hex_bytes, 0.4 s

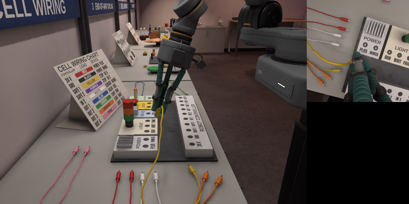R 11 287 667, -30 94 -14, -83 -19 52, 16. Base. Camera 475, -1 37 93, 100 2 0

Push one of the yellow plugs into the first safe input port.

4AE7A97179E3A2BA04F05800800800
